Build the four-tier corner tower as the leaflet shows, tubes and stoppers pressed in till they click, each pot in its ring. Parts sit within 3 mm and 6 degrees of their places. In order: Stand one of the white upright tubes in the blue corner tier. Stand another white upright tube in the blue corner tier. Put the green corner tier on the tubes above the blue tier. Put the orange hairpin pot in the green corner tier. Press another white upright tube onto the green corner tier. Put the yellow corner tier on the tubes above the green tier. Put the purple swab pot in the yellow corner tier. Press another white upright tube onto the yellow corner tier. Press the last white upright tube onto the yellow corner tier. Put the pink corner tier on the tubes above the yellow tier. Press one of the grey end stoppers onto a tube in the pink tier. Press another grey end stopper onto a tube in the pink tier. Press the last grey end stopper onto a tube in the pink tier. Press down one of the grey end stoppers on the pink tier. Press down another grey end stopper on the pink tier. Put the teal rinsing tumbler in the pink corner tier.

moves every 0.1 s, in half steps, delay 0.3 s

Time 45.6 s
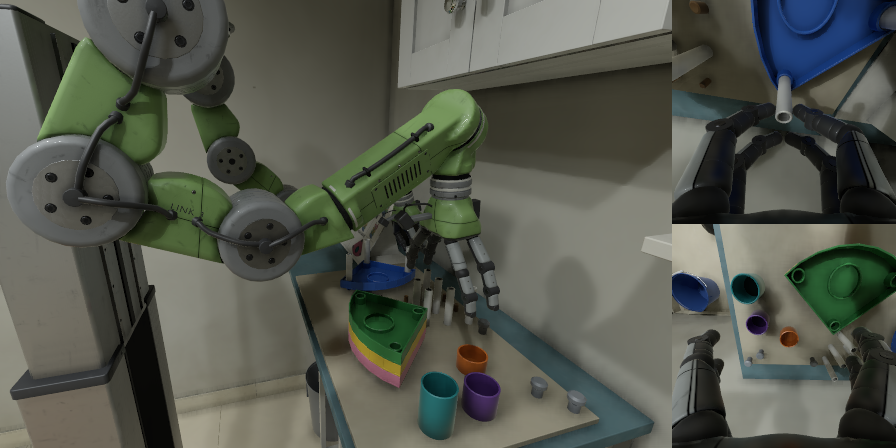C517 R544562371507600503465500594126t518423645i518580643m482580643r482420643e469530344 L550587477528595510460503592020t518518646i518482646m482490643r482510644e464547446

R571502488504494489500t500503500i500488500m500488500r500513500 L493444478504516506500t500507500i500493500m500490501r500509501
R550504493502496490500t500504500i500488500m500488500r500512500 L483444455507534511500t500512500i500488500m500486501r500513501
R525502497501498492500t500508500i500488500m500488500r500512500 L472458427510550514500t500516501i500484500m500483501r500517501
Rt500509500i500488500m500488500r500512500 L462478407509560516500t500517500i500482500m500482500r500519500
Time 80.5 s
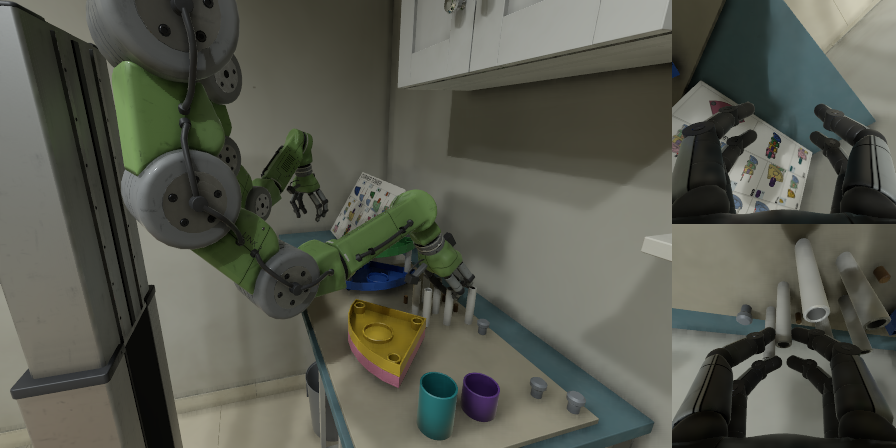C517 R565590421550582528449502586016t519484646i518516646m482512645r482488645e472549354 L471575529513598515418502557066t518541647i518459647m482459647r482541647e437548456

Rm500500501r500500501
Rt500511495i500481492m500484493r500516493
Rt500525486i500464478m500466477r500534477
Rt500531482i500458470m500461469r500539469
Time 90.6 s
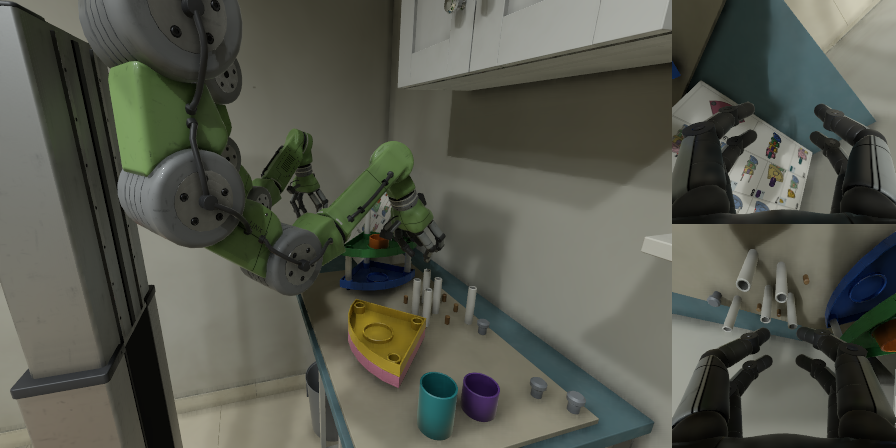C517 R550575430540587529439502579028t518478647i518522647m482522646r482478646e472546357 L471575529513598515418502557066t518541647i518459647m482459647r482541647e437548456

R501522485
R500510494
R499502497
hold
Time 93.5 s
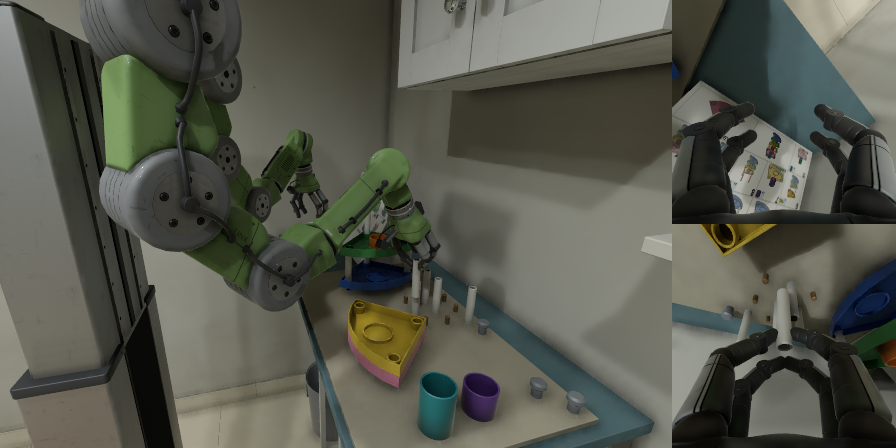C517 R541571430539587530436502577010t518488645i518514646m482505643r482496643e468546356 L471575529513598515418502557066t518541647i518459647m482459647r482541647e437548456

R437438566501488503500
R435442572500488500500
R429450574500488500500
R424458576500488500500t501524487i500464478m500473483r500528482
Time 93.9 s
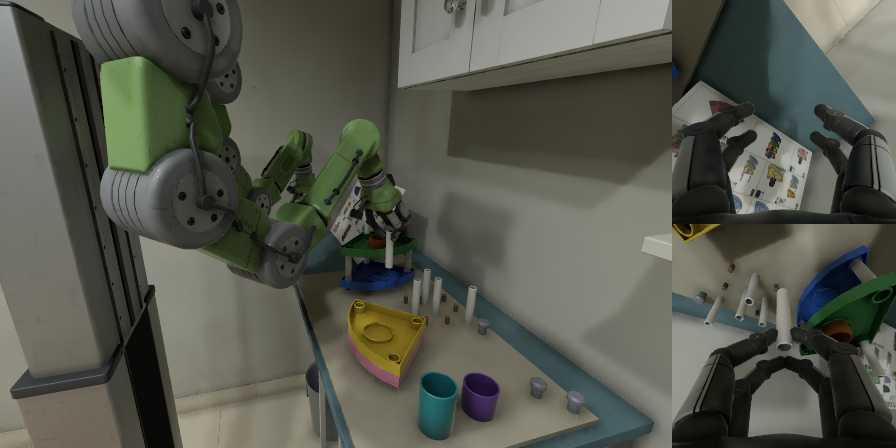C517 R527559444536587533430502571010t518488645i518514646m482505643r482495643e468542365 L471575529513598515418502557066t518541647i518459647m482459647r482541647e437548456

R425472568502488501500
R436490557502490501500
R454510538
R474522518
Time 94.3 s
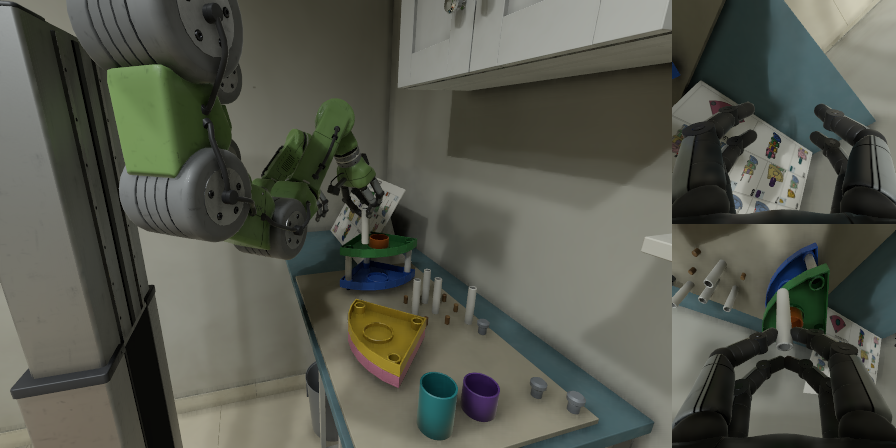C517 R515551459534587535425503566010t518488646i518514646m482505643r482495643e467537373 L471575529513598515418502557066t518541647i518459647m482459647r482541647e437548456

R488526504
R496518499
R500508496
R500502496
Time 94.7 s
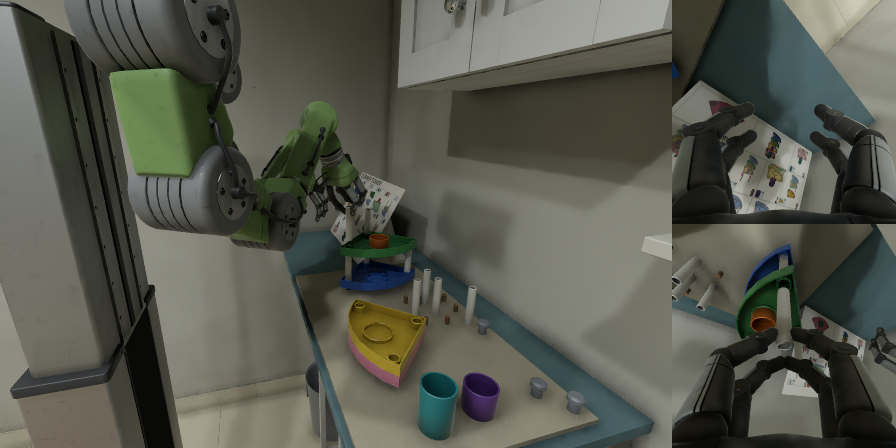C517 R506553466532587536423502564010t519488646i518514646m482505643r482495643e464536378 L471575529513598515418502557066t518541647i518459647m482459647r482541647e437548456

hold
hold
R499500497
R499504497
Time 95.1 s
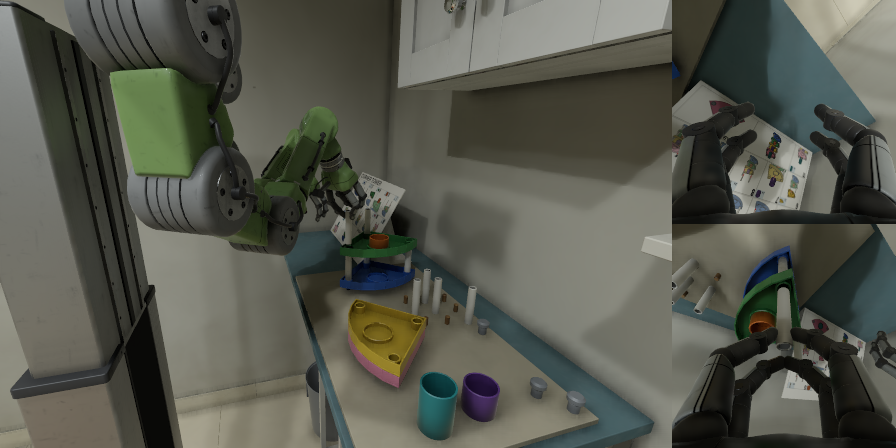C517 R506555466532587537423502563010t519488646i518514646m482505643r482495643e464537377 L471575529513598515418502557066t518541647i518459647m482459647r482541647e437548456

R501508496
R501510496
R501510498
R499508497
R499508497
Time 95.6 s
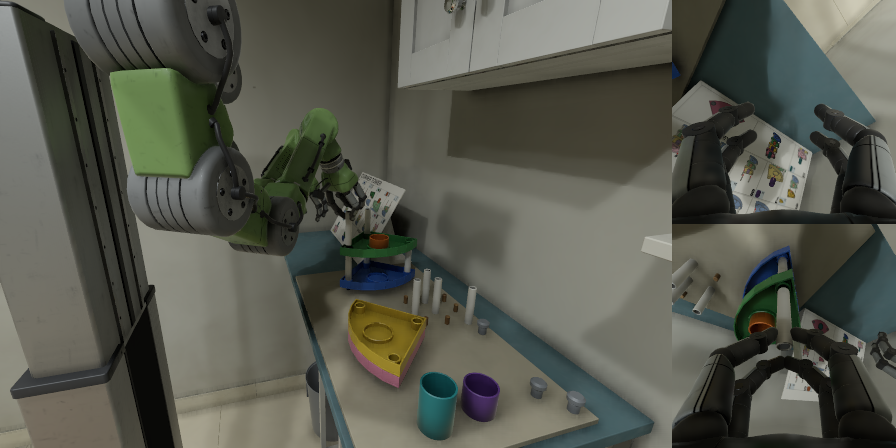C517 R507556466532587537423502563010t519488646i518514646m482505643r482495643e464538377 L471575529513598515418502557066t518541647i518459647m482459647r482541647e437548456

R499508497
R499508497
R499508497
R499510497
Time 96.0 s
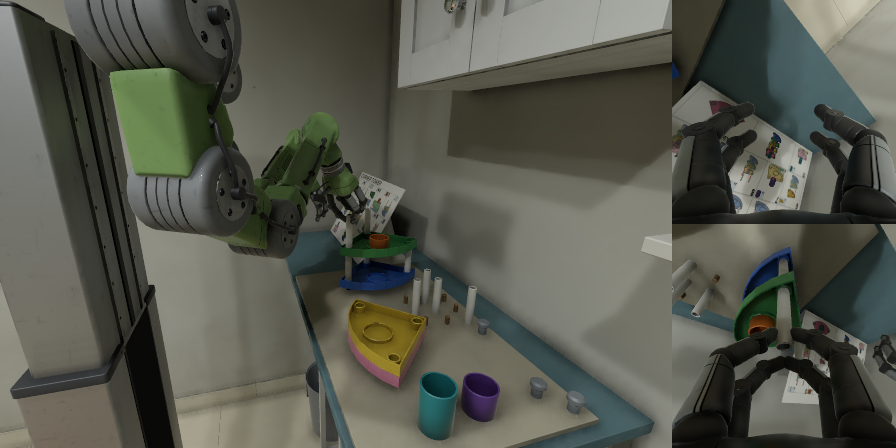C517 R507559467532587537423502563010t519488646i518514646m482505643r482495643e464539376 L471575529513598515418502557066t518541647i518459647m482459647r482541647e437548456

R499510497
R499510497t499524487i501464478r500527482
R499508497i501464478
R497508497i501464478
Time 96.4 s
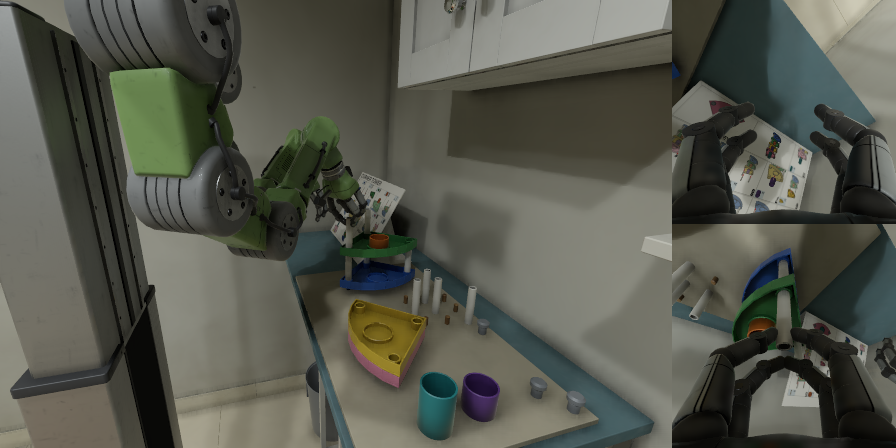C517 R507561467532587536423502563010t519488646i518514646m482505643r482495643e464539375 L471575529513598515418502557066t518541647i518459647m482459647r482541647e437548456

R497508497i501464478
R499498497i501464478
Ri501464478
Ri501464478
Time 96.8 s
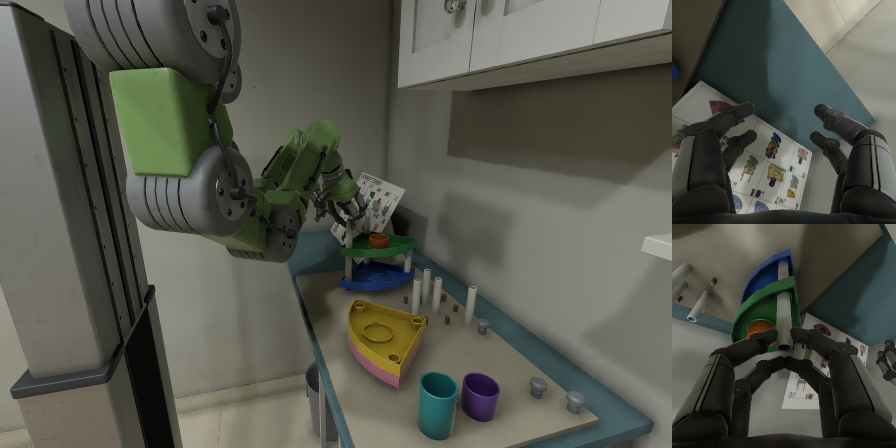C517 R507563467532587537423502564010t518488645i518514646m482505643r482495643e464540375 L471575529513598515418502557066t518541647i518459647m482459647r482541647e437548456

Ri501464478
Ri501464478
Ri501464478
Rt500520490i501470483m500478487r500523486
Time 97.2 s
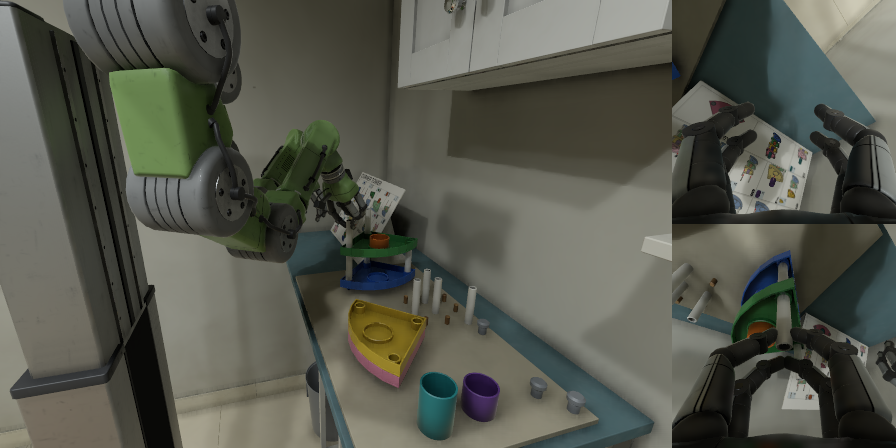C517 R507562467532587536423502563010t518488646i518514646m482505643r482495643e464540375 L471575529513598515418502557066t518541647i518459647m482459647r482541647e437548456

Rt500508497i501487495m500491496r500509496
Rt500499500i500500501m500500501r500499500
Rt500499500i500501500m500501500
Rt500499500i500501500m500501500r500499500
R499500497t500499499i500502499m500502499r500499499
Rt500495499i500505499m500506500r500494500
Rt500491500i500508500m500511502r500488502
R497496497t500493501i500506501m500512503r500488503
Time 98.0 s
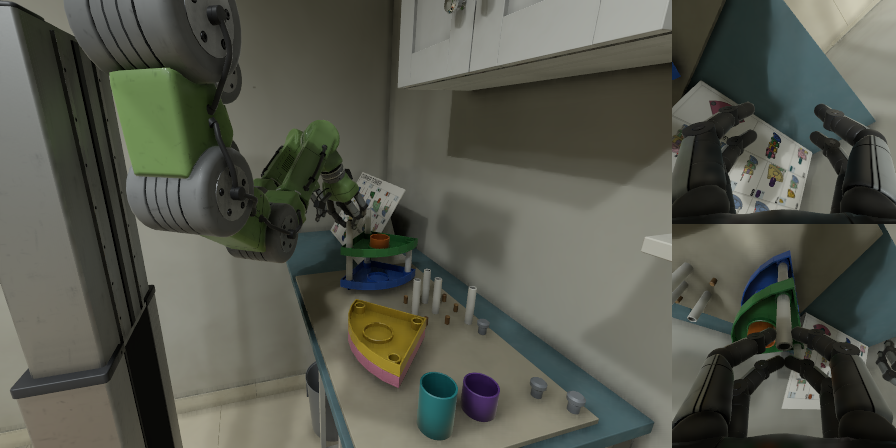C517 R507562467532587537423502563015t518485646i518516646m482508644r482493644e464540375 L471575529513598515418502557066t518541647i518459647m482459647r482541647e437548456

R499480497t500497501i500503501m500509502r500491502
R501460496m500506501r500495501
R521448484499504502500
R544450469499508502500r500498500
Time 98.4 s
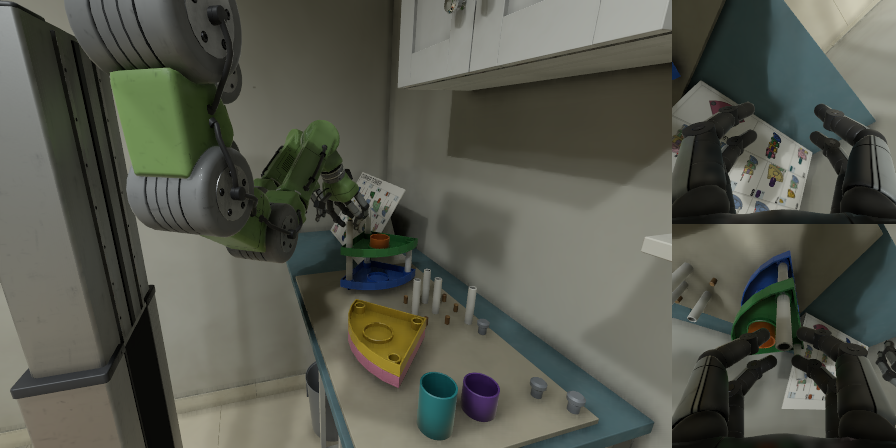C517 R507562467532587536423502563030t518477646i518523647m482518646r482482646e464540375 L471575529513598515418502557066t518541647i518459647m482459647r482541647e437548456

R568472455500510500500
R583498444498512499500
R591520440497512501500
R592528443500514500500
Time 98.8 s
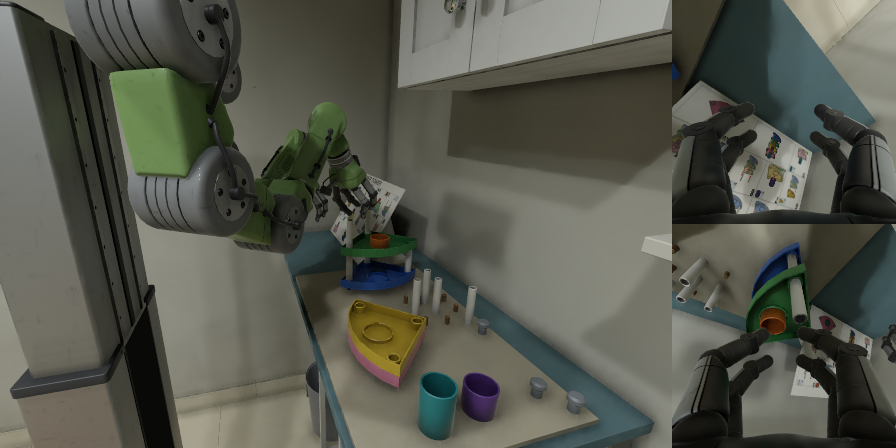C517 R515552462533587535426501567030t518477646i518523647m482522646r482478646e468536376 L471575529513598515418502557066t518541647i518459647m482459647r482541647e437548456

R593536445500514500500
R595538446501514498500
R593540445501512498500
R590540442501514498500
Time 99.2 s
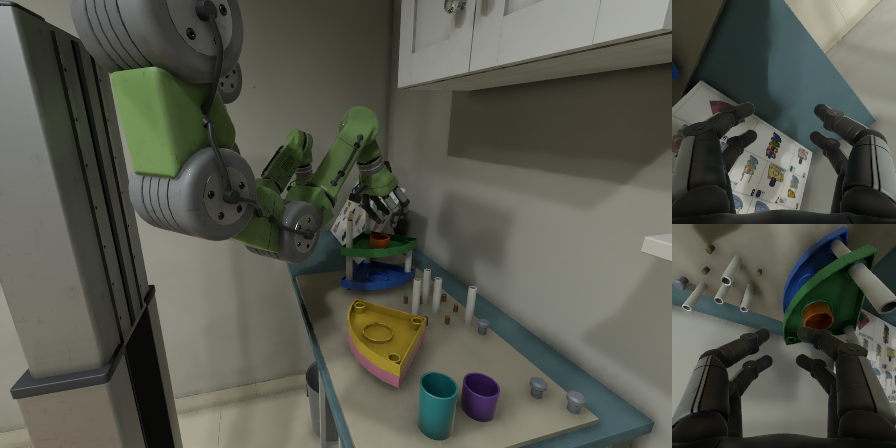C517 R532557451535588532431501573030t518477646i518523647m482522646r482478646e472538372 L471575528513598515418502557066t518541647i518459647m482459647r482541647e437548456

R589540440501514498500
R591540440501514498500
R591540445501514498500
R588542448501512498500
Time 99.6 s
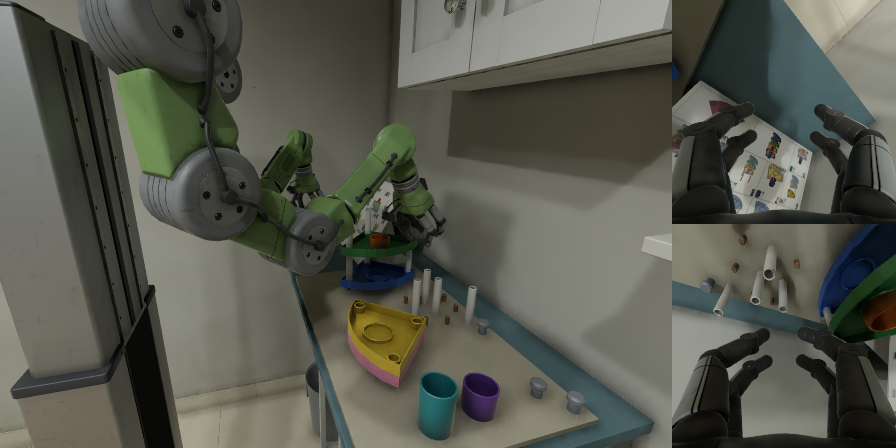C517 R552566439538588528438501579030t518477646i518523647m482522646r482478646e478540368 L471575529513598515418502557066t518541647i518459647m482459647r482541647e437548456

R575542454501510498500
R562542459501510498500
R540538472
R521532484
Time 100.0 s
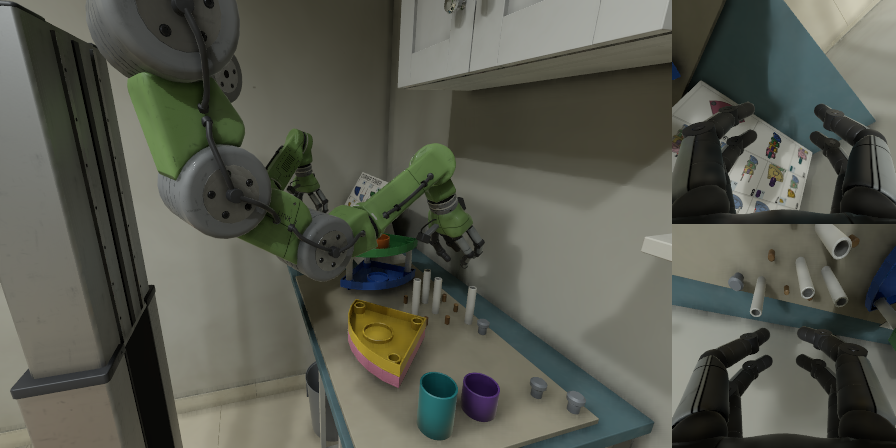C517 R571575428541588525445501584030t518477646i518523647m482522646r482478646e485541365 L471575529513598515418502557066t518541647i518459647m482459647r482541647e437548456

R507520492
R500512494
hold
hold
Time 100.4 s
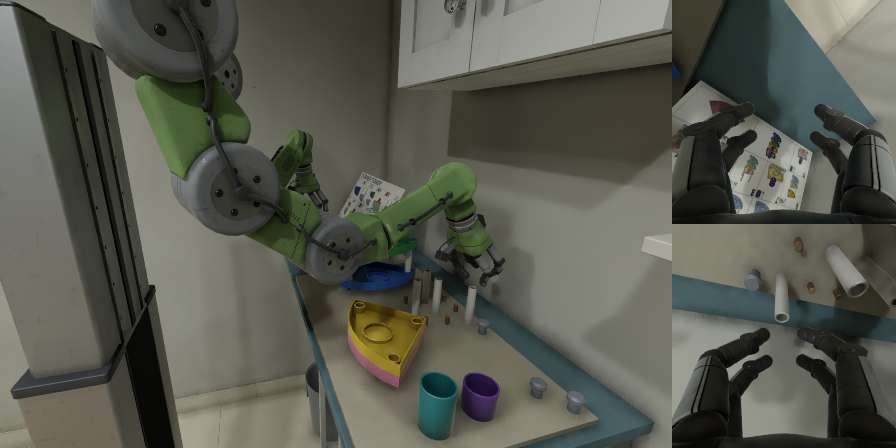C517 R579583423542588524448501586030t518477646i518523647m482522646r482478646e488541363 L471575529513598515418502557066t518541647i518459647m482459647r482541647e437548456

hold
R497512497
R493526495
R493530495
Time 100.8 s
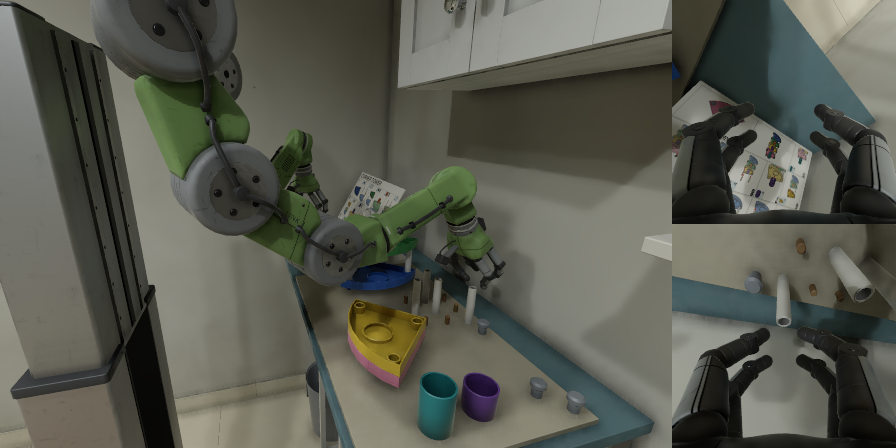C517 R579584423542587524448501586030t518477646i518523647m482522646r482478646e488542363 L471575529513598515418502557066t518541647i518459647m482459647r482541647e437548456

R497524497t500502500i500497500m500498500r500502500
R501514498t500508500i500494500m500492500r500508500
R499510497t500510500m500491500r500510500
Rt500505500i500494500m500495500r500505500
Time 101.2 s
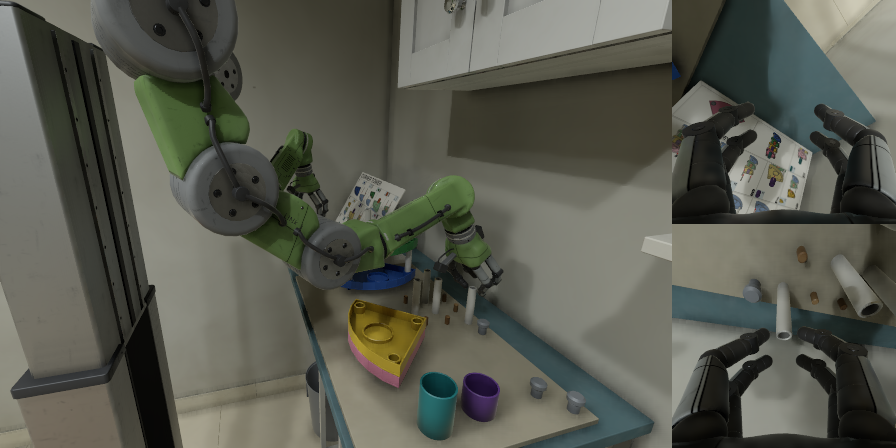C517 R578589423542588524448502586029t518477646i518523647m482522646r482478646e487543362 L471575529513598515418502557066t518541647i518459647m482459647r482541647e437548456

Rt500504500i500494500m500496500r500504500
R499498497t501504499i500492498m500494498r500506498
Rt501516493i500478490m500478490r500522490
Rt500526485i500464478m500466479r500534479
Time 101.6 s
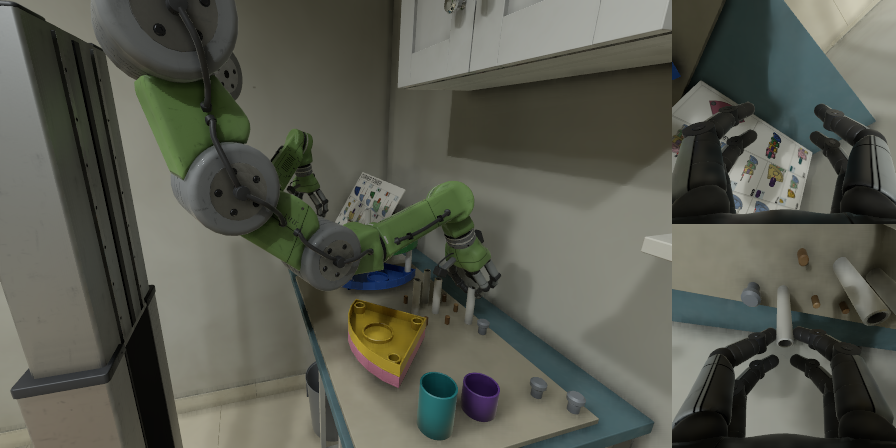C517 R578590423542587524448501586015t518485647i518516647m482514646r482486646e487543362 L471575529513598515418502557066t518541647i518459647m482459647r482541647e437548456

Rt500528483i500462475m500469479r500531479
R499494497t500527485i500463477m500472482r500528482
R499484497t500525487m500473483
R499472497
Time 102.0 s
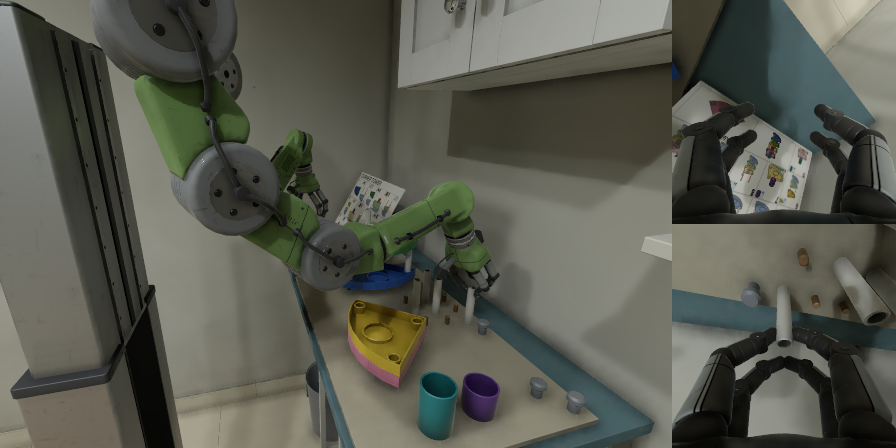C517 R578591423542587524448501586010t519488646i518514646m482505643r482495643e487543362 L471575529513598515418502557066t518541647i518459647m482459647r482541647e437548456

R495458502i500463478r500527483
R489444513i500464478m500474483r500526483
R478434535500498500500t500524487i500465479m500474484r500526484
R469432561498496499500
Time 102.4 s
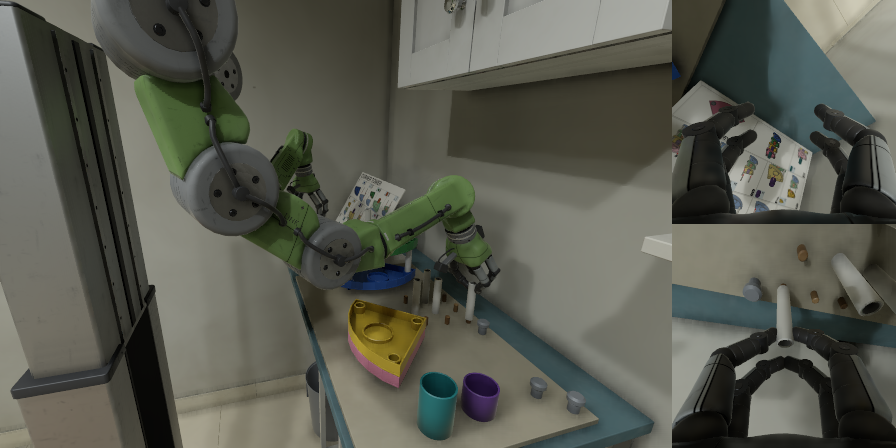C517 R578586423542587524448501586010t519488646i518514646m482505643r482495643e487542363 L471575529513598515418502557066t518541647i518459647m482459647r482541647e437548456

R461436580498496499500t500523488i501466480m500475485r500525485
R459440587500496500500
R460440583i501466481m500476485r500524485
R463436580502496501500i501466481
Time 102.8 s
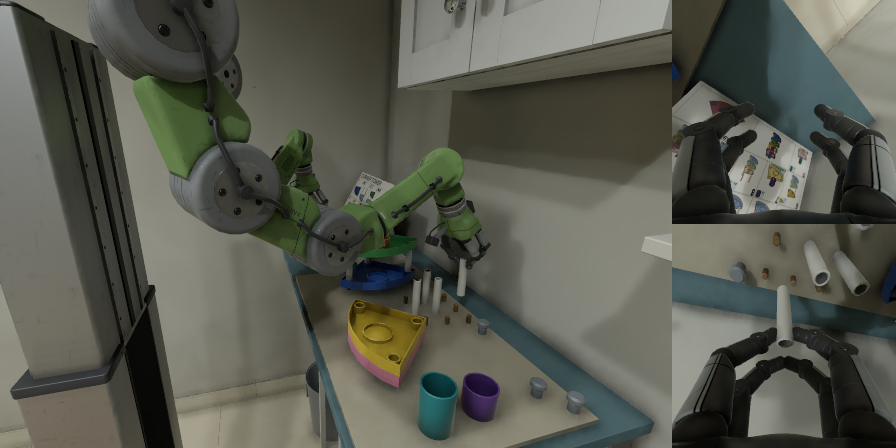C517 R574574432542587524447502585010t519488646i518514646m482505643r482495643e488539366 L471575528513598515418502557066t518541647i518459647m482459647r482541647e437548456

R461432580500496500500i501467481
R459434581500496500500t500522488i501467481
R455440586500496500500
R454454589502494501500
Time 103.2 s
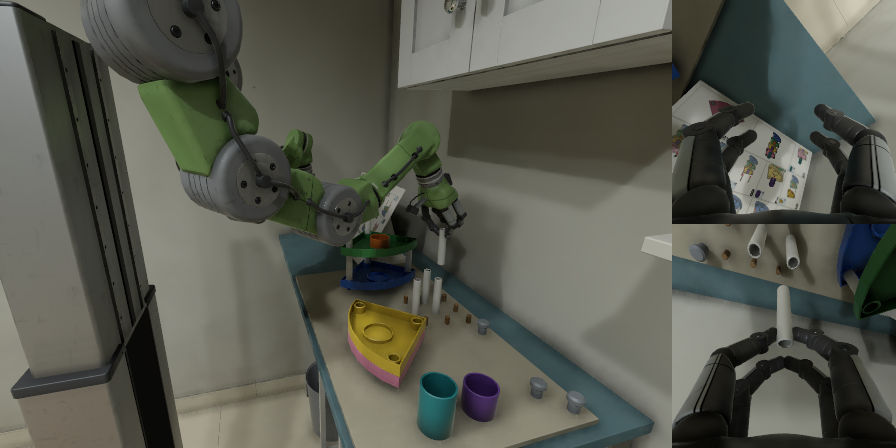C517 R566561450542587525445502583010t519488646i518514646m482505643r482495643e489532377 L471575529513598515418502557066t518541647i518459647m482459647r482541647e437548456

R453470585
R456490571502496501500
R469508548
R484522526
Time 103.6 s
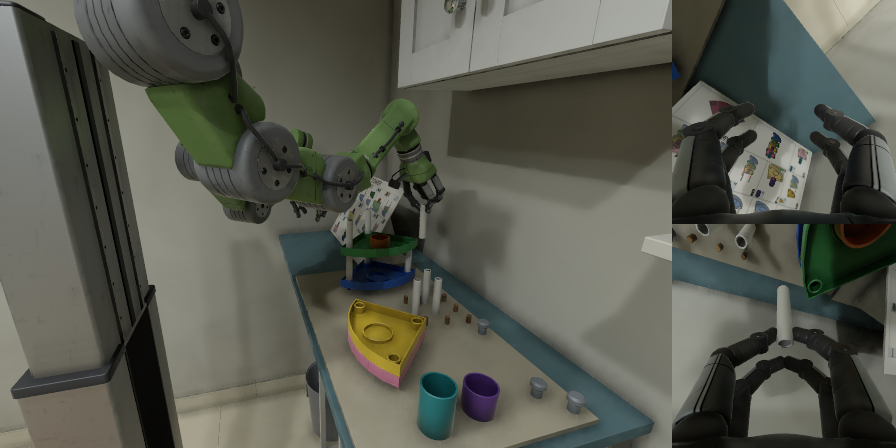C517 R557551469541587527442502582010t519488646i518514646m482505643r482495643e489522389 L471575529513598515418502557066t518541647i518459647m482459647r482541647e437548456

R493524506i501467481
R498518499500500500500i501467481
R499508497i501467481
Ri502467481
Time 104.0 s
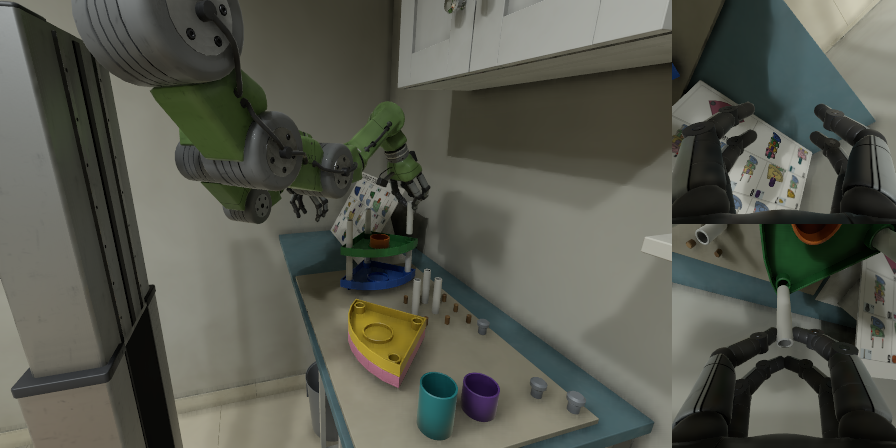C517 R552554479540588527442502581010t519488646i518514646m482505643r482495643e487518396 L471575529513598515418502557066t518541647i518459647m482459647r482541647e437548456

Ri502467481m500476486
Ri502467481
Ri502467481
R500500496i502467481
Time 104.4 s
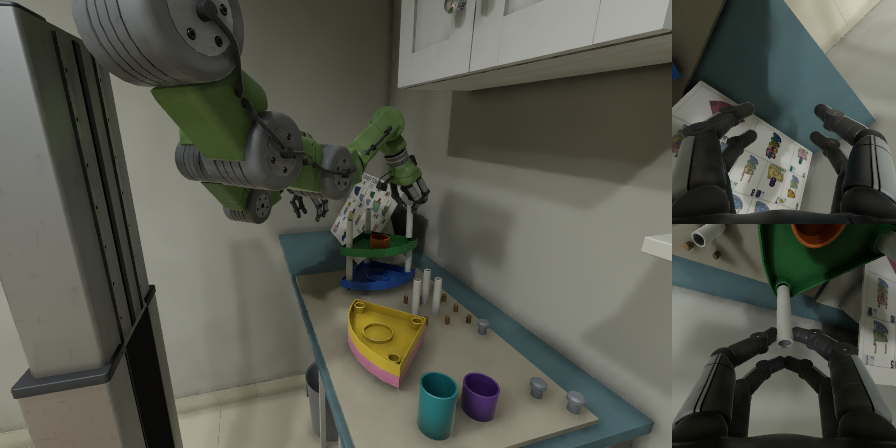C517 R552555479540588527442502581010t519488646i518514646m482505643r482495643e486519396 L471575529513598515418502557066t518541647i518459647m482459647r482541647e437548456

R503502497i502467481
R503506497i502467482r500524486
R501508498t499522489i502467482
R499510497i502467482
R497510497i502467482m500477486
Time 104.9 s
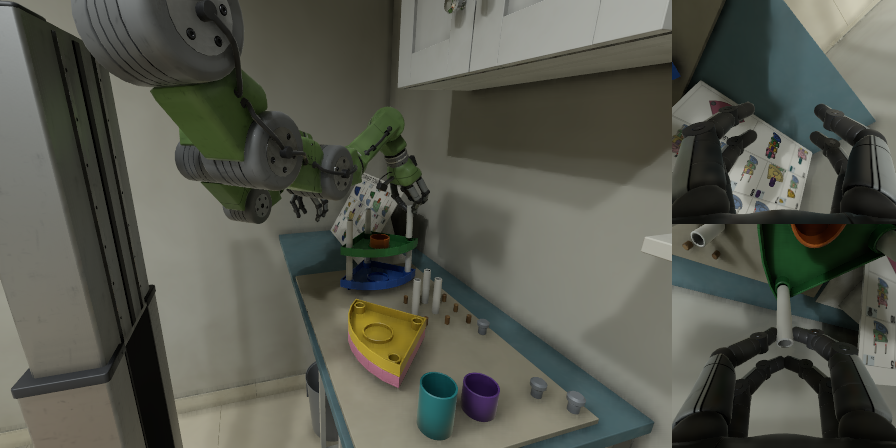C517 R552555479540588527442502581010t519488646i518514646m482505643r482495643e487519396 L471575529513598515418502557066t518541647i518459647m482459647r482541647e437548456

R497508497i502468482r500523486
R499508497502500501500i502468482
R499510497t500521489i502468482
R499510497i502468483m500478487r500522487
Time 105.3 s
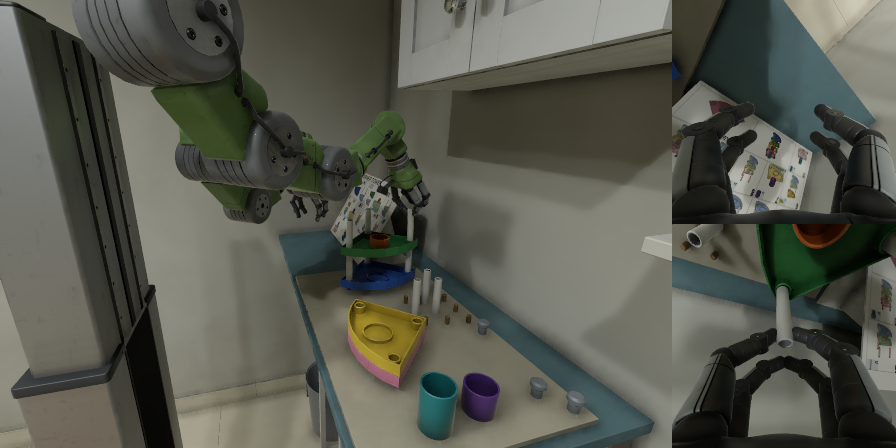C517 R553558479540588527442502581010t518488646i518514646m482505643r482495643e487519396 L471575529513598515418502557066t518541647i518459647m482459647r482541647e437548456

R499510497i502469483
R500508496i502469483
R500508496i502469483
R498508495i502468483
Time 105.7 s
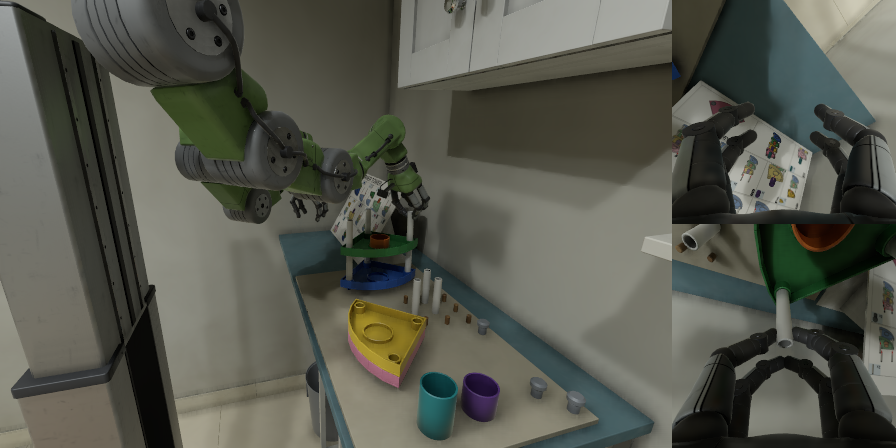C517 R553560479540588527442501581010t518488646i518514646m482505643r482495643e487520396 L471575529513598515418502557066t518541647i518459647m482459647r482541647e437548456

R498508495i502468483
Ri502468483
R499498497i502468483
R499496497i502468483
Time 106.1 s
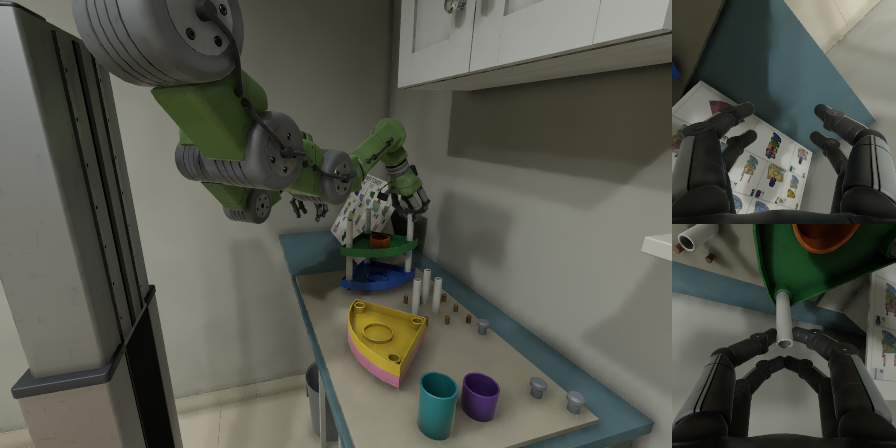C517 R553562479540587527442501581010t517488646i518514646m482505643r482495643e487521395 L471575529513598515418502557066t518541647i518459647m482459647r482541647e437548456

Ri502468483
Ri502468483
Ri502468483
Ri502468483
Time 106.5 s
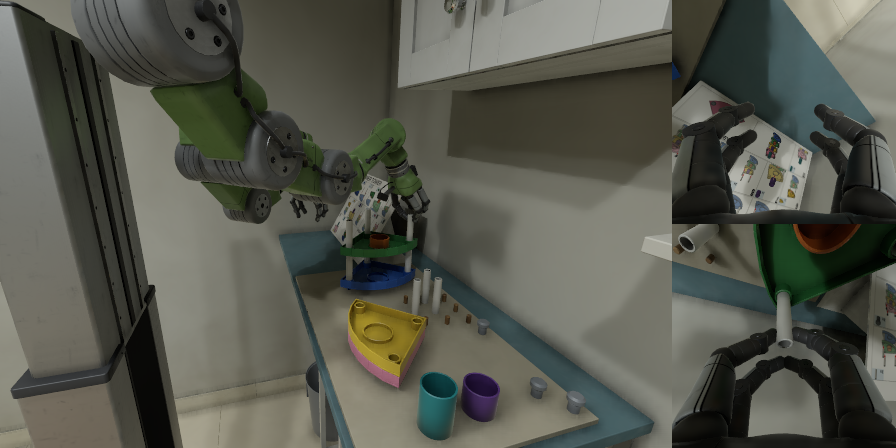C517 R553562479540588527442501581010t517488646i518514646m482505643r482495643e487521395 L471575529513598515418502557066t518541647i518459647m482459647r482541647e437548456

Rt500511495i501483493m500488494r500512494
R499500497t500501500i500499500m500499500r500501500
Rt500499500i500501500m500501500r500499500
Rt500499500i500501500m500501500r500499500
Rt500498499i500501499m500501499r500499499
Rt500498500i500502500m500502500r500498500
Rt500492500i500508500m500511501r500489501
Rt501492500i500507500m500512502r500488502
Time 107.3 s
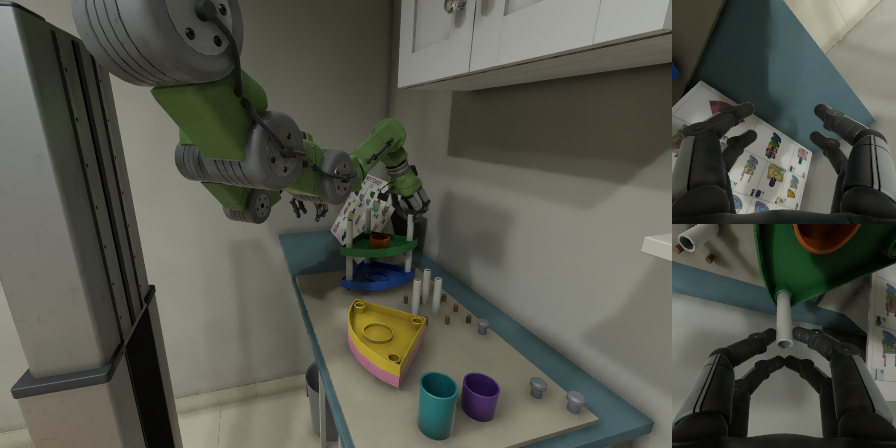C517 R553562479540588527442501581014t517486646i518516647m482507644r482493644e487521395 L471575529513598515418502557066t518541647i518459647m482459647r482541647e437548456

R497486497t501495500i500504500m500511502r500489502
R497468497m500507502r500493502
R491454484500508504500t500496500i500504500m500508501r500492501
R483450461503526514500t500490501i500509500m500512501r500488501
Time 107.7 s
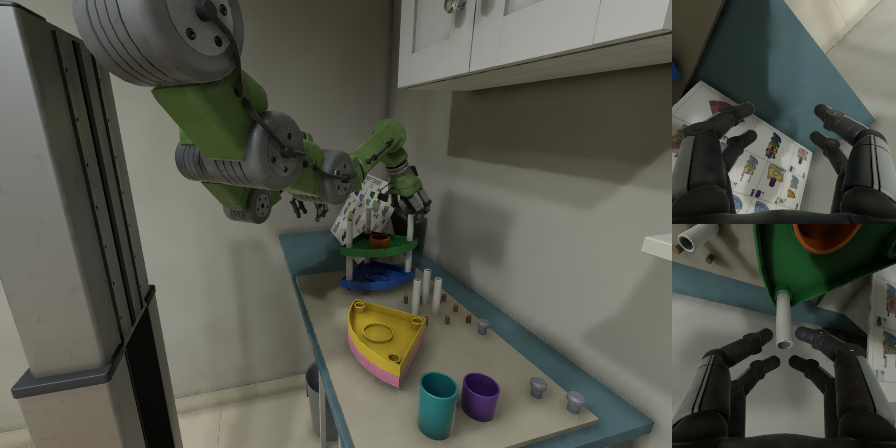C517 R553562479540588527442501581029t518478646i518523647m482517645r482483645e487521395 L471575529513598515418502557066t518541647i518459647m482459647r482541647e437548456

R473466434507542522500t500485500i500515500m500516500r500484500
R469496413508552524500t500483500i500517500m500518500r500482500
R466524404507558526500t500482500i500518500m500519500r500481500
R466534404505560527500t500482500i500519500m500519500r500481500
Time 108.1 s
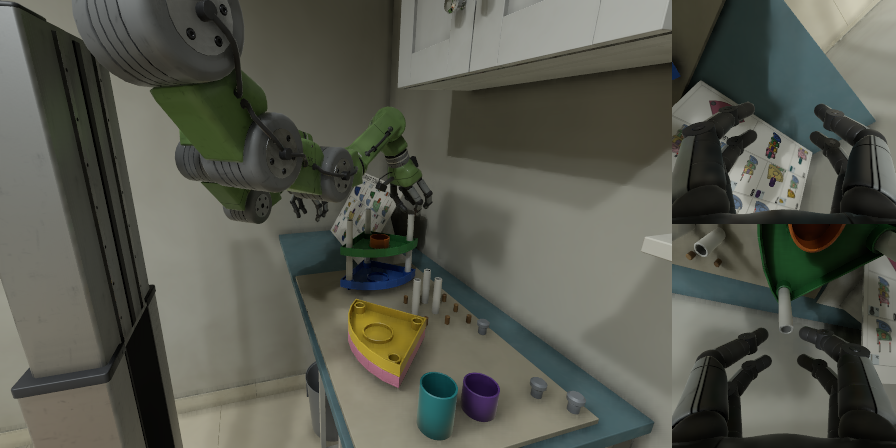C517 R551553474538589525452496587041t518471647i518528647m482528647r482472647e486521393 L471575529513598515418502557066t518541647i518459647m482459647r482541647e437548456

R467540406503562527500t500482500i500519500m500519500r500481500
R469548407502564524500t500484500i500519500m500518500r500481500
R471552408500564522500t500485500i500518499m500518499r500482499
R471554408500564522500t500485499i500518498m500518498r500482498
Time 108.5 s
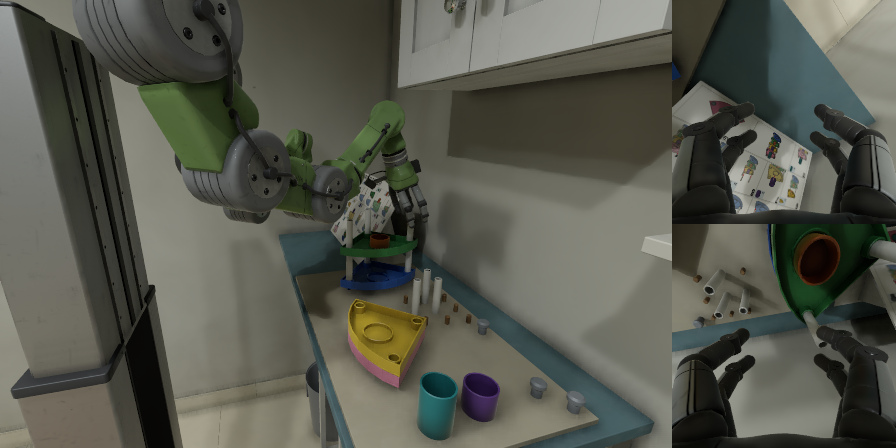C517 R543558455529594517491485599086t518448647i518551647m482551647r482450647e483529384 L471575528513598515418502557066t518541647i518459647m482459647r482541647e437548456

R469554407499564519500t500483495i500517494m500518494r500483494
R468554404496564518500t500482492i500517491m500518491r500483491
R468552404494564515500t500481487i500518488m500518488r500482488
R467552406493564512500t500483487i500518489m500518489r500482489
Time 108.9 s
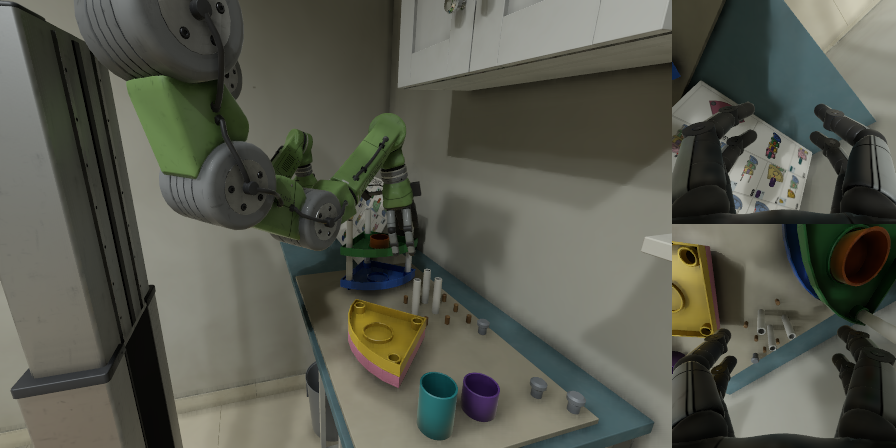C517 R536569436520598508538485592126t518427646i518574646m482574646r482426646e479538373 L471575529513598515418502557066t518541647i518459647m482459647r482541647e437548456

R468554404491566512500m500512492
R467554406491566512500
R469552413490560509500r500498498
R472550426492550505500
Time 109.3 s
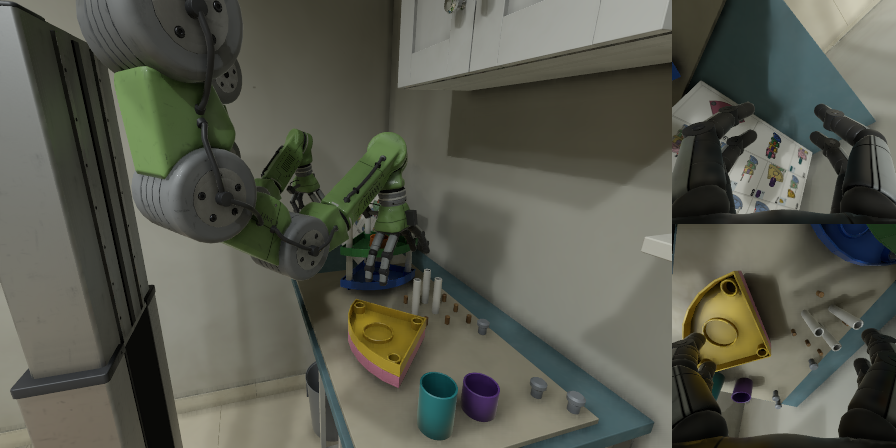C517 R529580416511599498575493566126t518405632i518595634m482596633r482405634e473544362 L471575529513598515418502557066t518541647i518459647m482459647r482541647e437548456

R478546445492534503500
R484540468495516502500
R493528485
R498516493
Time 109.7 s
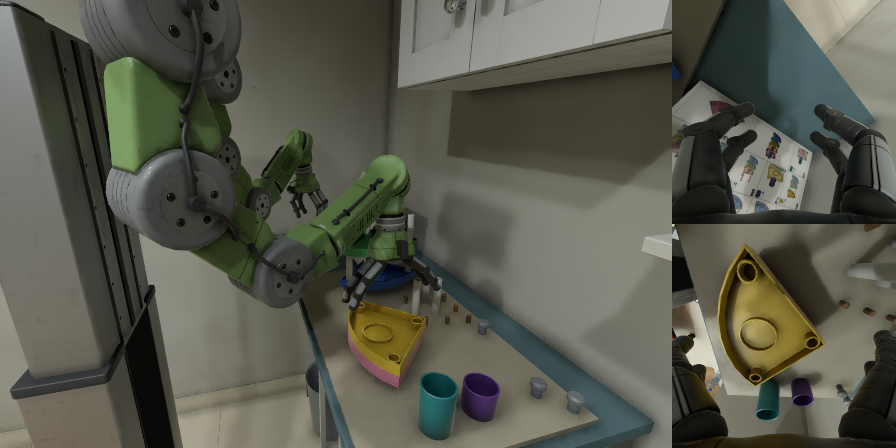C517 R523589401504599490594500535126t518402629i518599631m482599631r482401631e469548355 L471575529513598515418502557066t518541647i518459647m482459647r482541647e437548456

R500508496
hold
hold
hold
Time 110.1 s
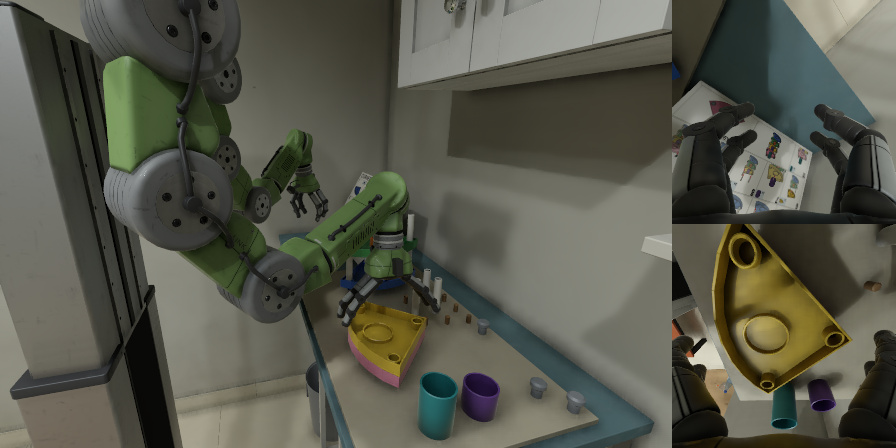C517 R521596397502599488596501528126t518402629i518599631m482599631r482402631e467551353 L471575529513598515418502557066t518541647i518459647m482459647r482541647e437548456

R495514496
R495528496
R495530496
R497522497503498499500t500504503i500499500m500497502r500503502
